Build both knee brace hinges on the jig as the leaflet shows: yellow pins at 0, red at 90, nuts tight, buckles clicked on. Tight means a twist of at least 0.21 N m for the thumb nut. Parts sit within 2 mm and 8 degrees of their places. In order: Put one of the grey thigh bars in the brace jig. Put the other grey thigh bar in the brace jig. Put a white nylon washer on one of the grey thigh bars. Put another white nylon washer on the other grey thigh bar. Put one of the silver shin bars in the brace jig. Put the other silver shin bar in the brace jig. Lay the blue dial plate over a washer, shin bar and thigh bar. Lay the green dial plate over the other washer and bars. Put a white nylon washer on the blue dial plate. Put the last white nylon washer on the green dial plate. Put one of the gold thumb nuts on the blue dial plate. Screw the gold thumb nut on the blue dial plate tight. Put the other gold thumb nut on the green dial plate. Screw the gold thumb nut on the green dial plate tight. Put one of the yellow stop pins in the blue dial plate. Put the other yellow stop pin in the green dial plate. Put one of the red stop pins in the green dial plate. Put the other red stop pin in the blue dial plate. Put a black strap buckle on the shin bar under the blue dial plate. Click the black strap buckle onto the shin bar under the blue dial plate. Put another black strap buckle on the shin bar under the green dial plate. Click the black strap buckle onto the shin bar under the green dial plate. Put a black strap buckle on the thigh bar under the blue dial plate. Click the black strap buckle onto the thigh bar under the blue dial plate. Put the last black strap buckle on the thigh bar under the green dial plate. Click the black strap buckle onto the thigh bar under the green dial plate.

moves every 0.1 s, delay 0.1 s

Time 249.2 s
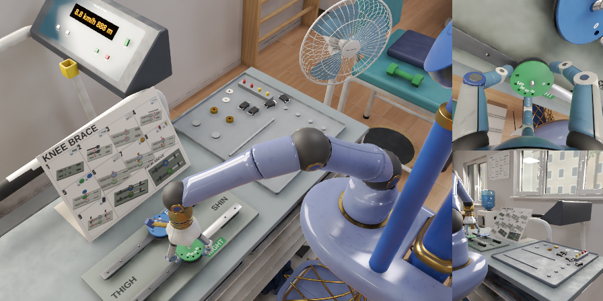C546 R474771413504600504563495578072t500464646i542524647m458525646e545675419

R500502500
Rm510497499
R501501500
R501501501
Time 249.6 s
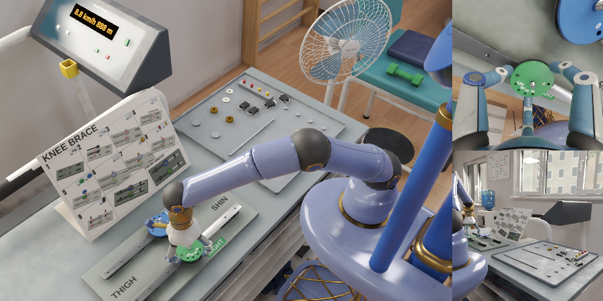C546 R474772413504600504563495578072t500465646i542524647m458525646e545675419

R500501500
R500501500
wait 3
Rt500502500i495498500m505498500
Rt500501500i500500501m500500501
Rt500499500i501500500m499501500
Rt500498500i501501500m499501500
Rt500497500i501501500m498501500
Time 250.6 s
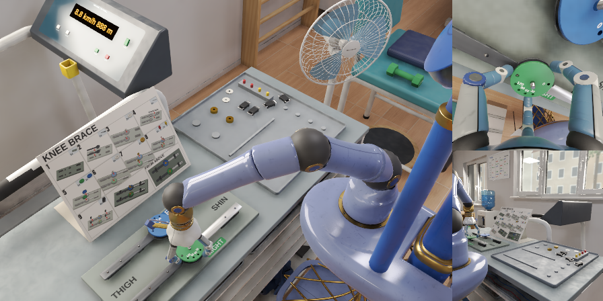C546 R474773413504600504563495578076t500463646i543525647m456526647e545675418

Rt500497500i502502500m498501500
Rt500487500i507504500m493504500
Rt500486501m494503500
Rt500489500i503502499m497501500
Rt500495500i499499500m501499500
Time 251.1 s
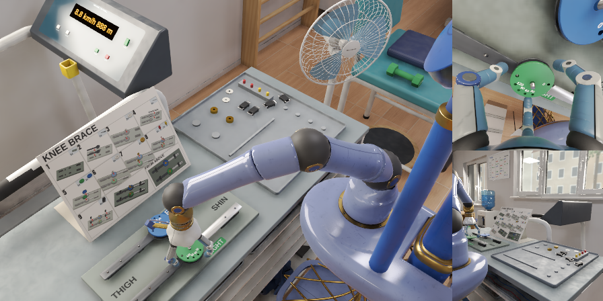C546 R474773413504600504563495578091t500452647i549528647m451529647e545675418

Rt500497500i497498500m503498500
Rt500499500i497498500m503498500
Rt500499500
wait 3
R500497500
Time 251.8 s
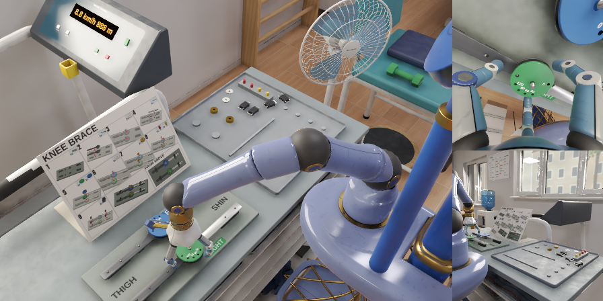C546 R474773413504600504563495578091t500447647i546527647m454527647e545675419

R500494501t500499500
R500489501
R500486502500499500500
R500484504500497500500
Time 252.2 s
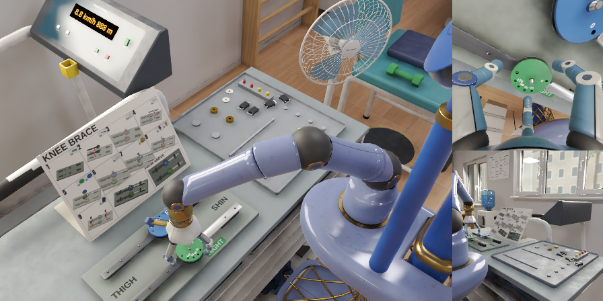C546 R474769413504600504563495578091t500446647i546527647m454527647e545674419

R501483509499494500500
R501483517499490501500
R502482523498487501500
R502482525498486501500
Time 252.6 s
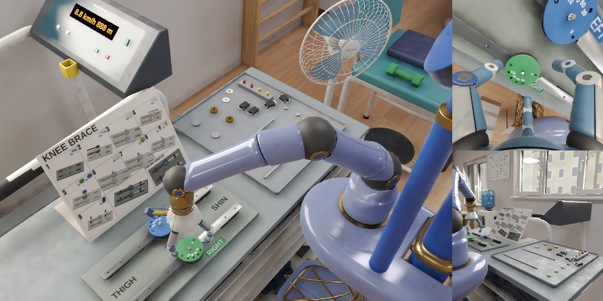C546 R475762419502600503553496585091t500446647i546527647m454527647e547670422

R502485523498486501500
R502488518499488501500
R501491513499492501500
R500495506500496500500
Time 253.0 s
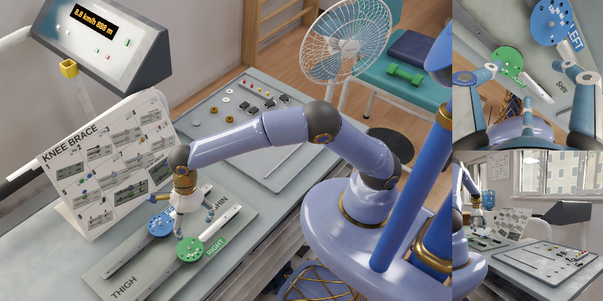C546 R475756428500600500536500593091t500446647i546527647m454527647e550664429

hold
R500500500500500500500
R500500500
hold
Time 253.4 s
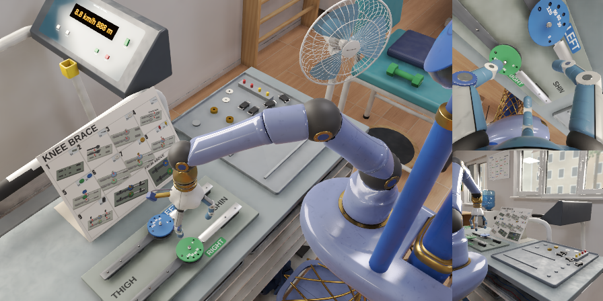C546 R475755429500600500534500594091t500446647i546527647m454527647e551664431

hold
R502500507500497500500
R504500516500493500500t500502500i498498500m502499500
R506499528500489500500i497498500m503498500
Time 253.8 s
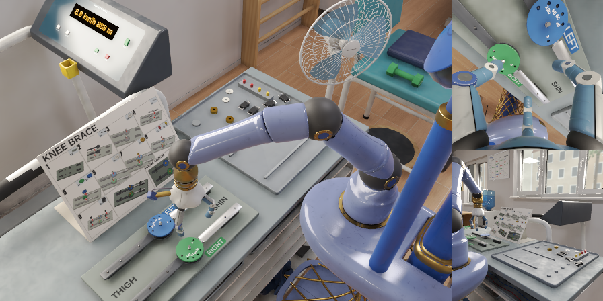C546 R476755431500600500531500595091t500446647i546527647m454527647e551663431

R507499537500486500500t500506500i493496500m507496500
R509500542500485500500t500504500i497498500m503498500
R510500543500484500500t500505500i496498500m504498500
R510500543500483500500t500505500i497498500m503498500
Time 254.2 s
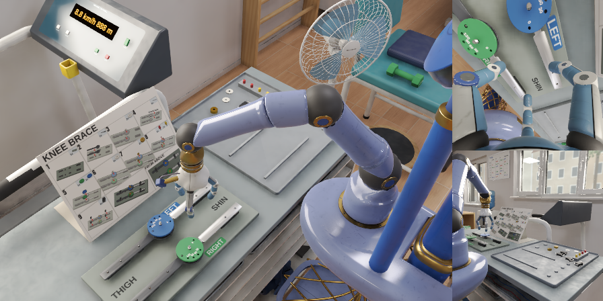C546 R479755447499600500510500599080t500451647i541524647m458524647e552660438

R510500543501483500500t500502500i496498500
R509500544501483499500t500506499i492495499m508495499
R509500543500483499500t500504500i496498500m504498500
R509500544500482500500t500505500i496498500m504498500
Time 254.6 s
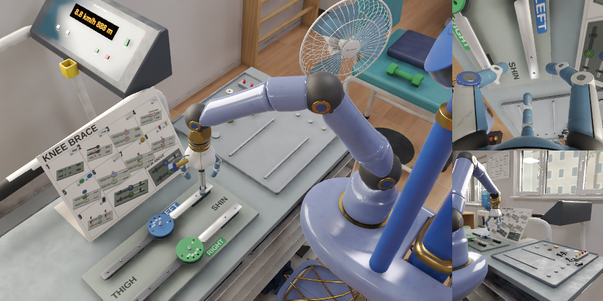C546 R483756467500600500484500599068t500457646i535520646m464521646e554658448

R510499545500482500500t500504500i496498500m504498500
R510499545500483500500t500505500
R511500545501483500500t500505500i496498500m504497500
R511500543501483500500t500504500i496498500m504498500
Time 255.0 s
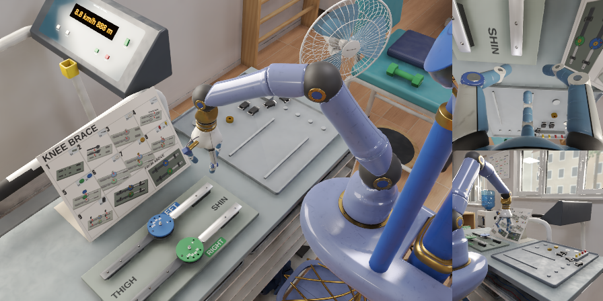C546 R487755487500600500458500591058t500462646i531518646m468519646e554658457

R509500543501483500500t500504500i496498500m504498500
R508501543501483500500t500504500i496498500m504498500
R509502543501483500500t500504500i496498500m504498500
R508502542502484500500t500504500i496498500m504498500
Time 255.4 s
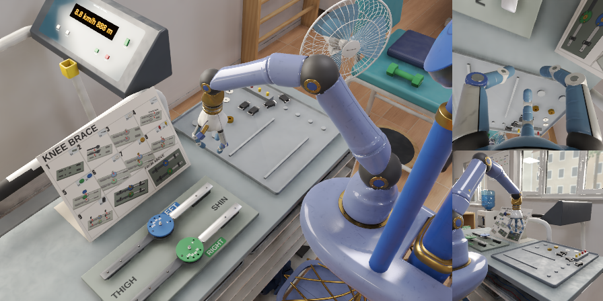C546 R491756506500600501436499577048t500468646i527516646m472516646e555660466

R508503543504484500500t500504500i496497500m504498500
R508505544504484501500t500504500i496497500m504497500
R507506544504485501500t500504500i496497500m504497500
R507506543504485501500t500504500i496498500m504497500
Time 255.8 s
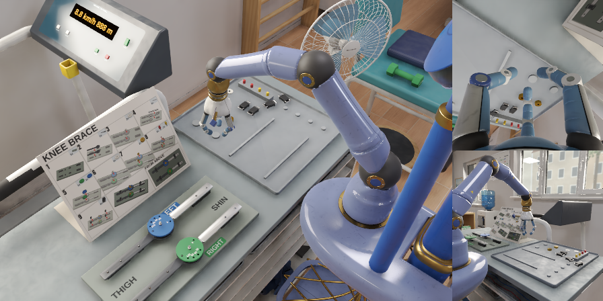C546 R494758525498600505420496559037t500473646i522513646m477513646e555663476

R507506543504484501500t500504500i496498500m504498500
R508506543504485501500t500504500i496498500m504498500
R508507543504485501500t500504500i496498500m504498500
R508506543505484501500t500504500i496498500m504498500
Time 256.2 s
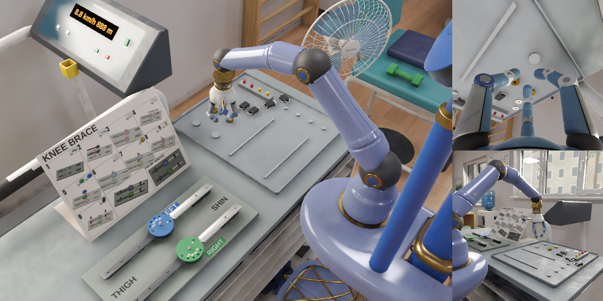C546 R497760545496599509408493539027t500478646i518510646m482511646e555668485

R508505544505484501500t500506500i496498500m504498500
R507505543504485501500t500504500i496497500m504498500
R506506543504485501500t500504500i496497500m504497500
R506506543504485501500t500504500i496497500m504497500
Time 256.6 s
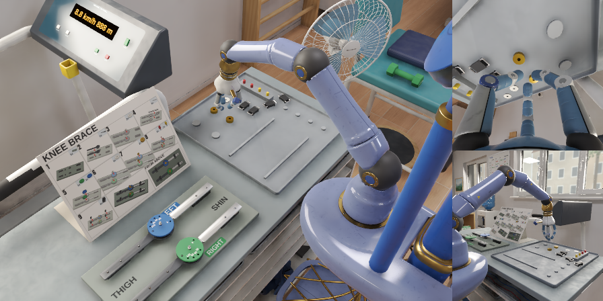C546 R500763564492599513402490515016t500483646i513508647m486508647e556674496

R505505541504486501500t500504500i496498500m504497500
R505506537504488500500t500504500i495498500m505498500
R504507532503490500500t500504500i495498500m505498500
R502508524502494501500t500504500i495497500m505497500
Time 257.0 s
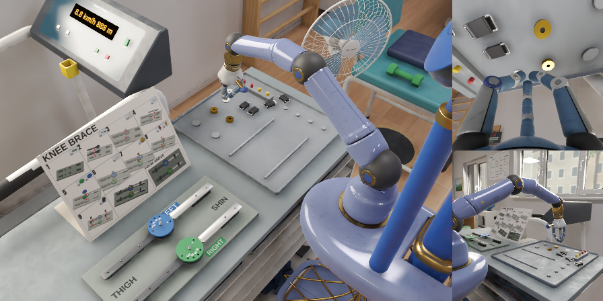C546 R501765581489598516401490494006t500488646i509505647m491505647e558684507

R500509517t500504500i496497500m505497500
R499509513t500504500
R498509512t500505500
R498508511t500503498i493497496m506497496
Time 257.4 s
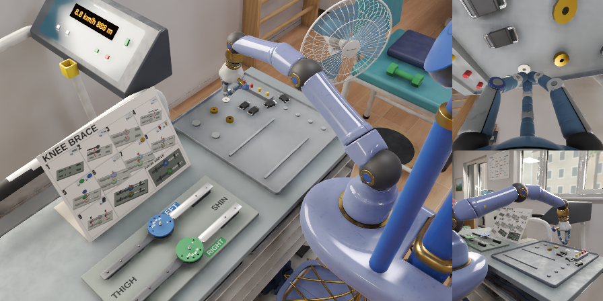C546 R501769588488598516401489491000t500491647i507504648m493504648e558694513

R498507509t500507496i489494493m511494493
R499506507t500508496i488493493m512493493
R500505505
hold
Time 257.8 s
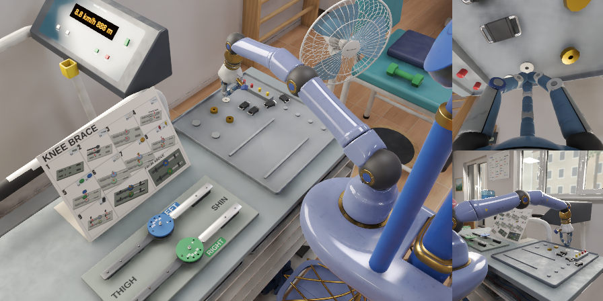C546 R501772592488598517401489491000t500493647i506503648m494503648e557702515

hold
hold
R500500500500499500500
hold
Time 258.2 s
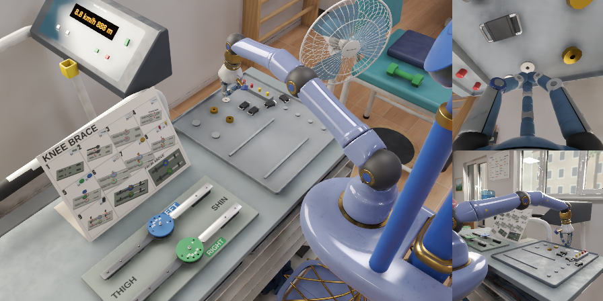C546 R501773592487598517401489491000t500493647i506503648m494503648e557703516

hold
R500499500
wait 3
R500501500
R500503501
R499504502
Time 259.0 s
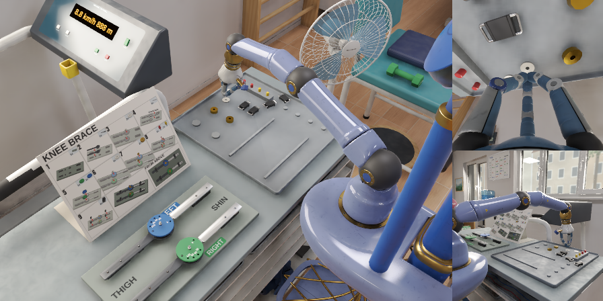C546 R501773592487598517401489490000t500493647i506503648m494503648e557703516

R499505502
R500506501
R500505501
R500505500
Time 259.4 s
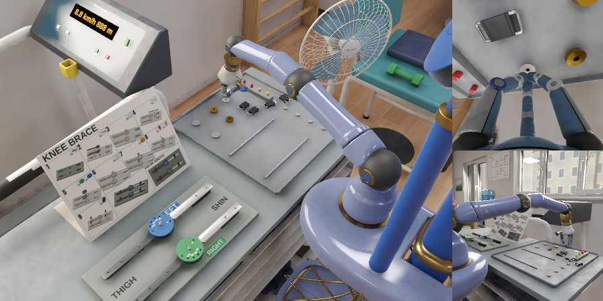C546 R500775593487598517401489490000t500493647i506503648m494503648e556706516

R500506500
R500505500
R500504501
R500503500
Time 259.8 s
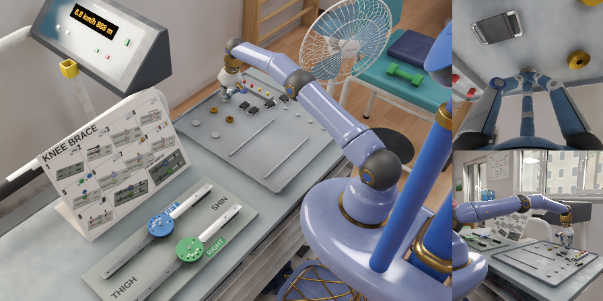C546 R500778593487598517401489490000t500493647i506503648m494503648e556707517

R500503500
R500502500
R500502500
R500500500
hold
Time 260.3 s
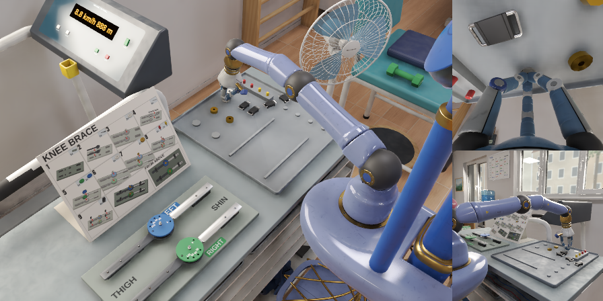C546 R500779593487598517401489490000t500493647i506503648m494503648e556708517

hold
hold
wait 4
R500501499
R500502498
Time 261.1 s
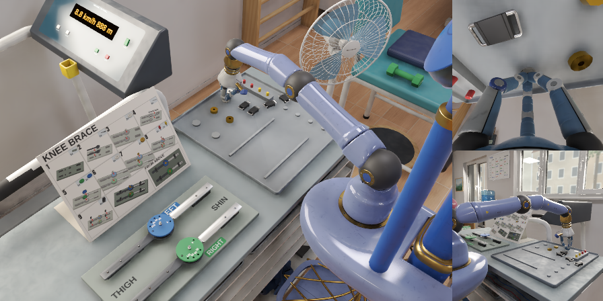C546 R500779593487598517401489490000t500493647i506503648m494503648e556708517

R500501496
R500502494
R500502493t500507496
R501501491
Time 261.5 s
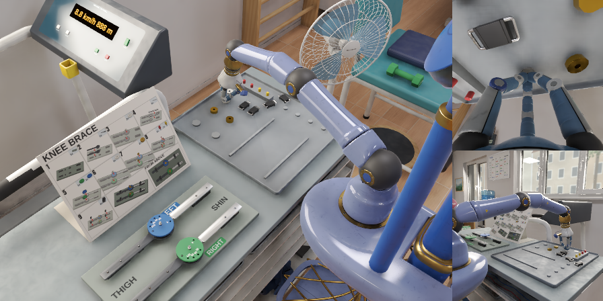C546 R500779591487598517401489490000t500493647i506503648m494503648e556705516

R501501490
R501502490
R501501490
R500501490
